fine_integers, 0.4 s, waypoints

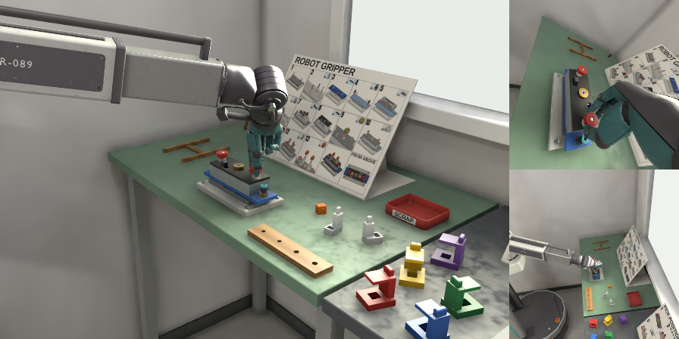R 624 -284 95, -1 0 -100, 80 60 -1, 18, tips 15 30 121, 23 64 122, 5 62 122, -8 30 73, -17 31 64. Base. Camera -257 -904 529, 76 54 -38, 58 -82 0
62384,-28372,9524,-13916,-28008,63,1848,1482,2977,12140,2340,6438,12214,489,6213,12211,-821,2996,7287,-1676,3092,6417,0,0,0

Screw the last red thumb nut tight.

62365,-28284,9638,-24758,-19283,67,381,1753,4741,11485,2249,5590,12017,529,5436,11916,-809,2831,6663,-1567,3044,5928,-20,13,0
